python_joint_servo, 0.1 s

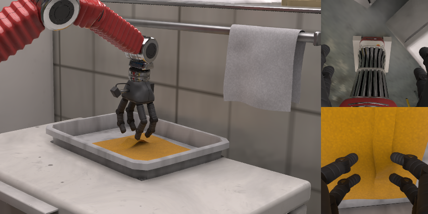R joints -8 132 -34 75 -23 62 99, 397 -706 57, 7 5 -100, 76 64 8, 47, tips 19 -31 147, 18 31 147, -18 31 146, -18 -31 147. L joints 116 11 -77 89 -73 106 -8, 471 -22 184, 0 0 -100, 0 -100 0, 126, tips 18 74 147, 18 -74 147, -18 -74 147, -18 74 147. Torso joints 296. Camera -1071 -711 455, 97 -4 -22, -4 -100 2
right.servo_j([-0.138, 2.302, -0.597, 1.305, -0.398, 1.079, 1.725])
right.gripper.move(0.047)
right.move_thumb(0.019, -0.031, 0.147)
right.move_index(0.018, 0.031, 0.147)
right.move_middle(-0.018, 0.031, 0.146)
right.move_ring(-0.018, -0.031, 0.147)
left.servo_j([2.028, 0.196, -1.339, 1.550, -1.276, 1.855, -0.140])
left.gripper.move(0.126)
left.move_thumb(0.018, 0.074, 0.147)
left.move_index(0.018, -0.074, 0.147)
left.move_middle(-0.018, -0.074, 0.147)
left.move_ring(-0.018, 0.074, 0.147)
torso.move(0.296)

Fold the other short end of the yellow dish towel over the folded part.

right.servo_j([-0.247, 2.382, -0.540, 1.312, -0.475, 1.095, 1.829])
right.move_thumb(0.019, -0.032, 0.147)
right.move_middle(-0.018, 0.032, 0.146)
right.move_ring(-0.018, -0.032, 0.146)
left.servo_j([2.030, 0.195, -1.338, 1.549, -1.275, 1.857, -0.140])
